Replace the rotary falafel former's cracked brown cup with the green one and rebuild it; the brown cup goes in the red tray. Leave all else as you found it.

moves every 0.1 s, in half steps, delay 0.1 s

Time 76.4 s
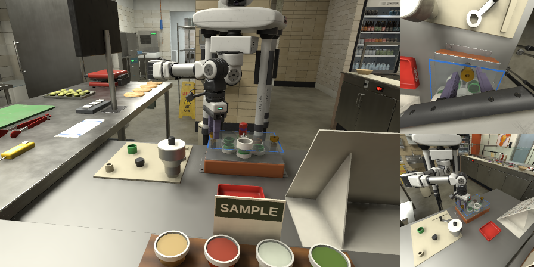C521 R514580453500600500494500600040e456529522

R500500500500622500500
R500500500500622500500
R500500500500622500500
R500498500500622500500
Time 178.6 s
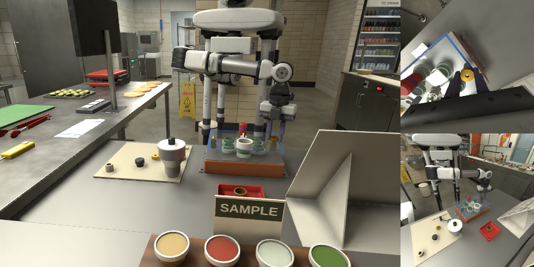C521 R567580447500600500575500433028e487514490

R502500500500604500500
R502500500500584500500
R500500500500560500500
R500500500500540500500
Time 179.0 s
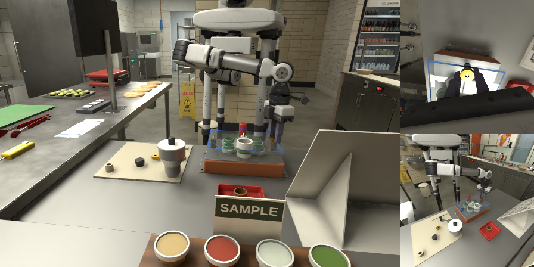C521 R567580447500600500515500401029e489509491

R500500500500520500500
hold
hold
R500500500500516500500
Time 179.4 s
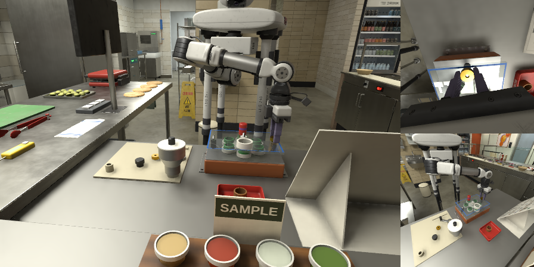C521 R567580447500600500503500400028e489509491

R500500500500528500500
R500500500500524500500
hold
hold
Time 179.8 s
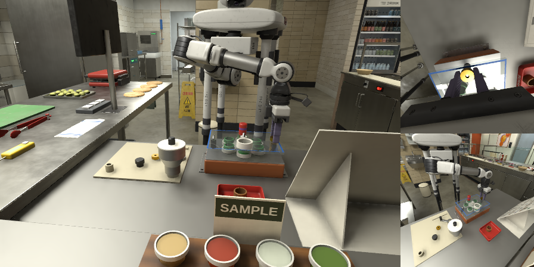C521 R567580447500600500491500400028e489508491

R498498500500504500515
hold
hold
hold
R500500500
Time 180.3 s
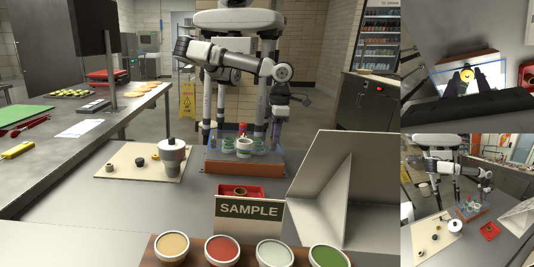C521 R567580447500600500489500401043e489507491

hold
R502498500
R502482500e498500500
R498466500500498500500
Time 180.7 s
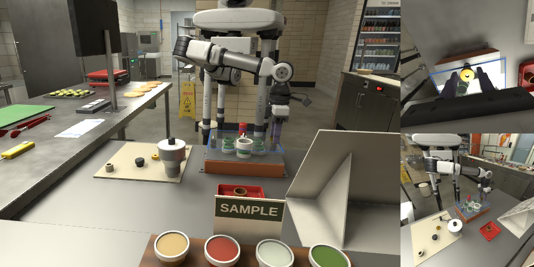C521 R567579447500600500489500401043e489507491

R478456503500490500500
R454452503500476500500
R426464507502450500500
R409480511502426500500
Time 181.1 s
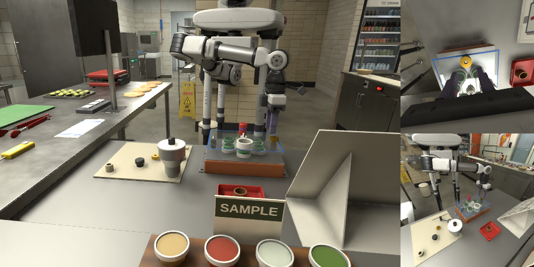C521 R558570448500600500508500400043e482505497

R396492510500412500500
R392498509500408500500
R392504507500406500500
R392508507500406500500e444544557
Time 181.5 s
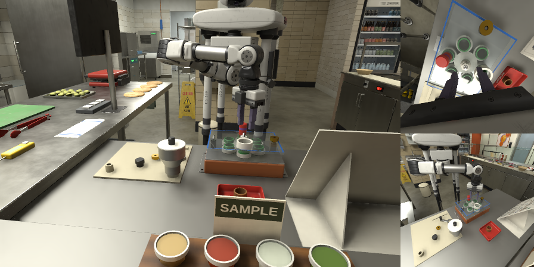C521 R536569450500600500568500426043e468512510

R392510507500406502500e449546558
R392514509500406502500
R394520509500406500500
R394524507500406500500
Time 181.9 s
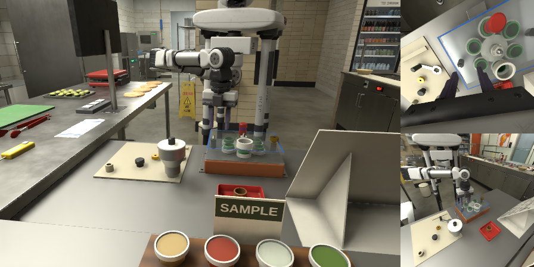C521 R513572451500600500599500486043e457522522

R394526507500406500500
R394528509500406502500
R397528512500408502500
R399530512500408500500
